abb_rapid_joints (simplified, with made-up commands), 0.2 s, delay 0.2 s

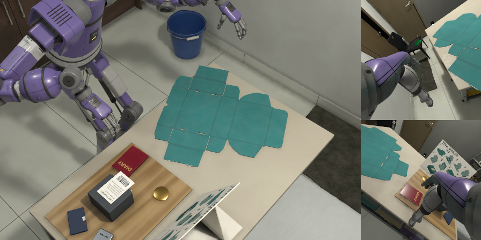R joints -8 71 33 143 54 -74 43, 370 -310 978, 0 0 -100, 100 0 0, 96, tips 15 -12 123, 21 106 124, 4 106 125, -13 107 122. L joints 34 42 20 109 45 -90 -2, 471 421 949, 0 0 -100, -100 0 0, 96, tips 15 12 123, 21 -106 124, 4 -106 125, -13 -107 122. Torso joints 442. Base. Camera 1206 -959 2246, -38 50 -78, 82 57 -3
T_ROB_R: MoveAbsJ [-8.4,71.2,32.9,143.4,54.3,-73.8,43.1], v10, fine, tool0;
T_ROB_R: g_MoveTo 96.0;
T_ROB_R: Set_thumb [14.9,-11.9,123.1];
T_ROB_R: Set_index [21.1,105.6,124.2];
T_ROB_R: Set_middle [3.9,106.2,125.3];
T_ROB_R: Set_ring [-12.6,106.7,121.6];
T_ROB_L: MoveAbsJ [34.1,41.6,20.5,109.4,45.4,-90.2,-1.5], v10, fine, tool0;
T_ROB_L: g_MoveTo 96.0;
T_ROB_L: Set_thumb [15.0,12.0,123.1];
T_ROB_L: Set_index [21.1,-105.6,124.2];
T_ROB_L: Set_middle [3.9,-106.2,125.3];
T_ROB_L: Set_ring [-12.6,-106.9,121.5];
Set_torso [441.7];
Set_base [0.0,0.0,0.0];

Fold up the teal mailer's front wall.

T_ROB_R: MoveAbsJ [-8.5,71.1,33.0,143.4,54.4,-73.8,42.9], v100, fine, tool0;
T_ROB_L: MoveAbsJ [34.1,41.5,20.5,109.5,45.4,-90.2,-1.5], v100, fine, tool0;
Set_base [8.2,47.5,-0.9];
